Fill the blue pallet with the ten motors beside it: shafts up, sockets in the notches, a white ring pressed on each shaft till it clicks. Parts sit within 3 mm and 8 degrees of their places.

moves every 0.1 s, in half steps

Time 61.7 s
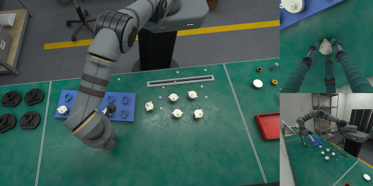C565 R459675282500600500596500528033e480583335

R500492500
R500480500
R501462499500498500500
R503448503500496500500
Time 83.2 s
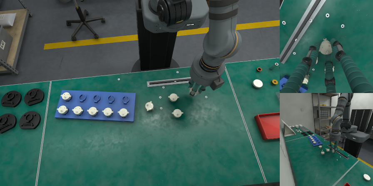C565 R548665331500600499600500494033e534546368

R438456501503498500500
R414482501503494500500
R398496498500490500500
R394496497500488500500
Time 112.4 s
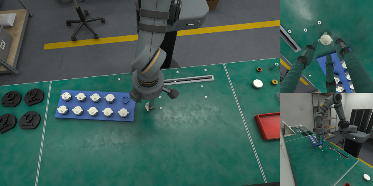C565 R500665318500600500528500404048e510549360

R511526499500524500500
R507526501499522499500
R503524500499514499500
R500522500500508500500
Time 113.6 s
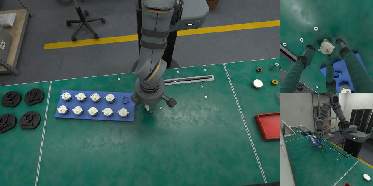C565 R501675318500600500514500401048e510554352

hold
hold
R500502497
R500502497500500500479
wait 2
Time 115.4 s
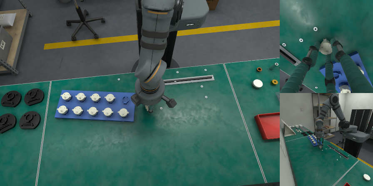C565 R501675318500600500514500401033e510554352

hold
R500496500
R500494500
R500492500
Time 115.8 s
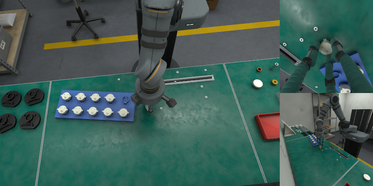C565 R501675318500600500514500401033e510554352

R500492500
R500490500
R500488500
R500488500500498500500
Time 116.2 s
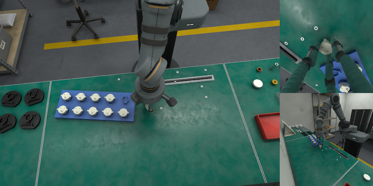C565 R501672318500600500514500401033e510553354

R501486501500492500500
R503484500500486500500
R500482500500480500500
R500482500500478500500
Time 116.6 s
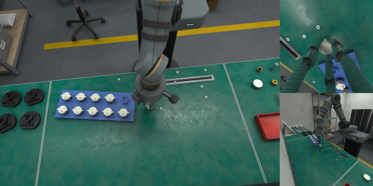C565 R502669318500600500524500403033e511551356

R499480499500474500500
R500478500501472499500
R499476499501470499500
R497476500500468500500
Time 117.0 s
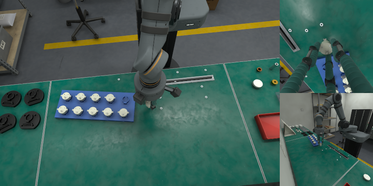C565 R501664318500600500543500410033e510550359

R494476500500466500500
R490476502500466500500
R483482504500466500500
R478486507500464500500
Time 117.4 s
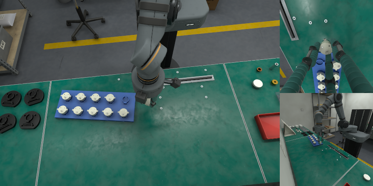C565 R499659318500600500564500424033e509548363

R476492509500464500500
R474496509500464500500
R474498509501462499500
R474498509501462499500
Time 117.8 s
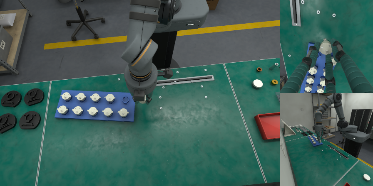C565 R495658320500600500581500441033e505548365

R474500509500462500500
R472502507500462500500
R472502507500462500500
R474502509500462500500
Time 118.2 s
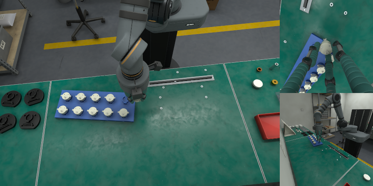C565 R488658322500600500595500470033e500548366

R474500509500462500500
R472498510500464500500
R471498509500466500500
R474500509500466500500
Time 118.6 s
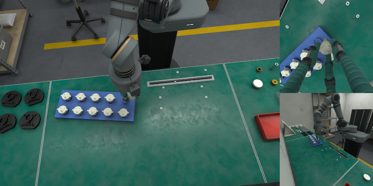C565 R482658324500600500600500497033e496548367

R476502506500466500500
R476506506499468501500
R479510506500470500500
R483514507500470500500
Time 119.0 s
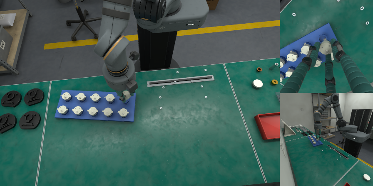C565 R477659325500600500598500521033e493548368

R489516504500472500500
R493518502500476500500
R496516502500480500500
R496516502499482501500
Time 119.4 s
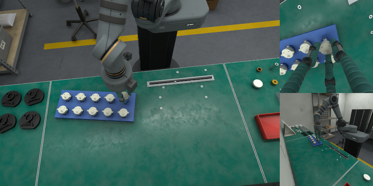C565 R475663326500600500593500538033e490550366

R499514501
R499512501
R500510500
R500510500
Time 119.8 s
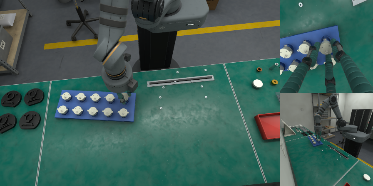C565 R475666326500600500590500543033e490550365

R500510500
R501508501
hold
R501500499500498500500
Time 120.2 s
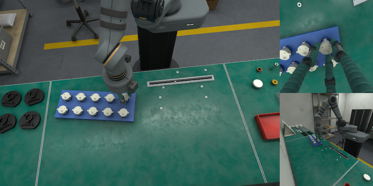C565 R475668326500600500590500543033e489551364

hold
hold
R499502501
R499504501
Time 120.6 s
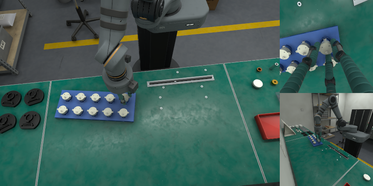C565 R475667326500600500590500544033e489551364

hold
R500502500
hold
hold
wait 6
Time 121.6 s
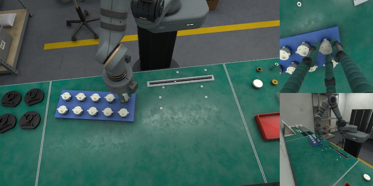C565 R475668326500600500590500544033e489551364

R500502500500502500500
R500504500500504500500
R501504501
R500504500
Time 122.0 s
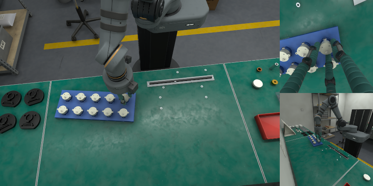C565 R475669326500600500591500542033e489551363

R500504500
R499504499
R500506500
R501508499
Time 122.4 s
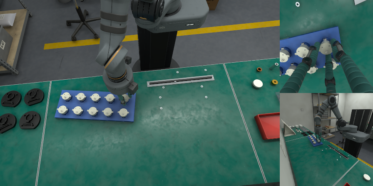C565 R475670326500600500591500542033e489552362

R503508500
R501506501
hold
R500502500
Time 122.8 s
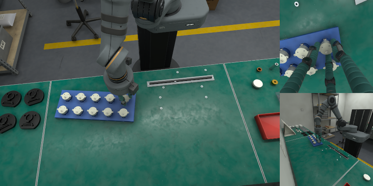C565 R475671326500600500591501542033e489552362

hold
R500500500
R500500500500500500515
hold
hold
